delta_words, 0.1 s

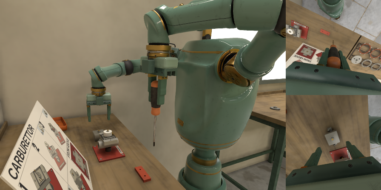R -202 335 887, 0 100 -1, 95 0 33, 80. L 43 142 547, 0 100 -1, 58 0 -82, 29. Base. Camera 444, 1 23 97, 100 -3 0

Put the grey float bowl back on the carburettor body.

R left 3 down 26 away 7 ccw 5 L right 0 close 29
